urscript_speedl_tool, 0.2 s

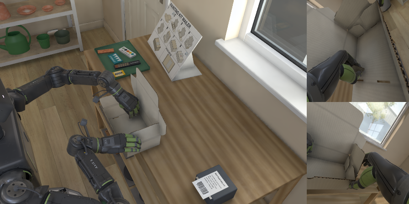R -83 956 694, 49 82 29, 85 -53 6, 78, tips 15 2 126, 21 95 126, 4 95 126, -12 93 122, -28 95 107. L -83 1021 922, 22 97 11, -77 10 62, 0, tips 15 -35 122, 21 -48 125, 5 -46 124, -12 -45 120, -22 -46 108. Base. Camera 1843, 2 71 70, 100 -2 0

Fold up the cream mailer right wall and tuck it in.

speedl(in_tool([0.022, -0.003, -0.001, -0.02, -0.01, -0.22]), a=5) # right
rq_move(173) # right
set_thumb([0.007, 0.113, -0.016]) # right
set_index([-0.005, -0.060, 0.005]) # right
set_middle([0.000, -0.026, 0.000]) # right
set_ring([0.000, 0.000, 0.000]) # right
set_little([0.000, 0.000, 0.000]) # right
speedl(in_tool([-0.001, -0.001, 0.001, 0.00, 0.00, 0.00]), a=5) # left
rq_move(255) # left
set_thumb([0.000, 0.000, 0.000]) # left
set_index([0.000, 0.000, 0.000]) # left
set_middle([0.000, 0.000, 0.000]) # left
set_ring([0.000, 0.000, 0.000]) # left
set_little([0.000, 0.000, 0.000]) # left
set_base([0.000, 0.000, 0.00])
